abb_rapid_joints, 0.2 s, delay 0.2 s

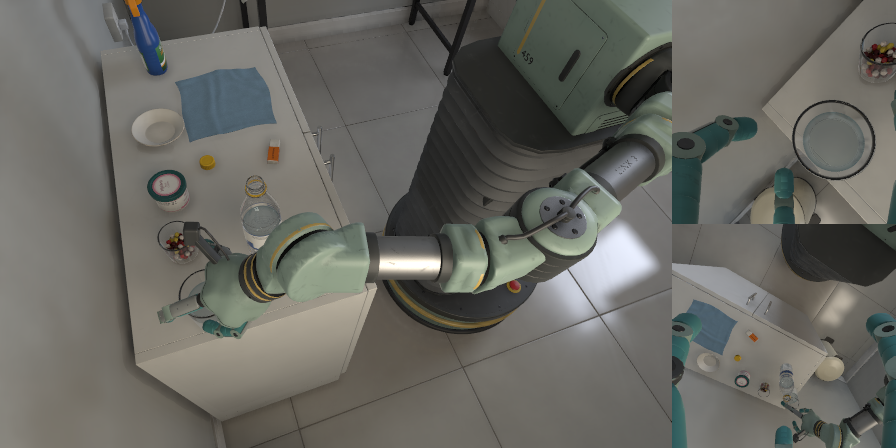R joints 160 4 -127 51 -95 164 56, 375 -77 1335, 0 0 -100, 0 100 0, 142, tips 0 -82 147, 71 41 147, -71 41 147. L joints 91 25 -86 41 -106 60 -111, 812 239 929, 63 -23 -74, -34 -94 1, 95, tips 0 98 138, 30 -17 147, -30 -17 147. Torso joints 255. Camera 725 486 1508, -22 -47 -86, -94 33 6
T_ROB_R: MoveAbsJ [159.7,4.1,-127.4,50.6,-95.5,164.0,55.8], vmax, fine, tool0;
T_ROB_R: g_MoveTo 142.1;
T_ROB_R: Set_thumb [0.0,-81.8,146.7];
T_ROB_R: Set_index [70.7,40.7,146.7];
T_ROB_R: Set_middle [-70.7,40.7,146.7];
T_ROB_L: MoveAbsJ [91.3,24.9,-86.0,41.4,-105.6,60.3,-110.9], vmax, fine, tool0;
T_ROB_L: g_MoveTo 95.1;
T_ROB_L: Set_thumb [0.0,98.3,138.4];
T_ROB_L: Set_index [29.6,-17.0,146.8];
T_ROB_L: Set_middle [-29.6,-17.0,146.8];
Set_torso [255.0];

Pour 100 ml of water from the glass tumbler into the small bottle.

T_ROB_L: MoveAbsJ [90.4,25.8,-86.4,44.4,-106.7,59.0,-107.8], vmax, fine, tool0;
T_ROB_L: g_MoveTo 94.1;
T_ROB_L: Set_thumb [0.0,97.8,138.5];
T_ROB_L: Set_index [29.7,-17.1,146.7];
T_ROB_L: Set_middle [-29.7,-17.0,146.7];
